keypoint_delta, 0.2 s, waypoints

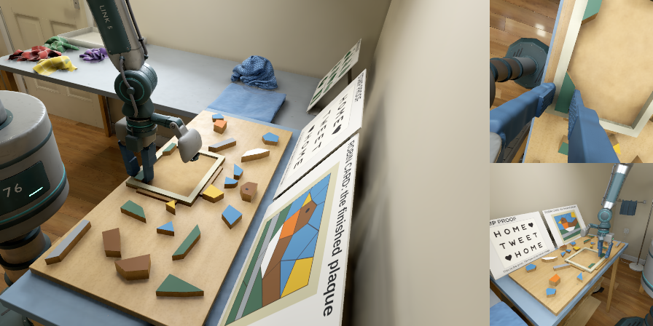R -208 515 640, 0 100 0, 95 0 -31, 28. Camera 554, 5 58 81, 100 -9 0

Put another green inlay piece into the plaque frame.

R500499500494500503507501498
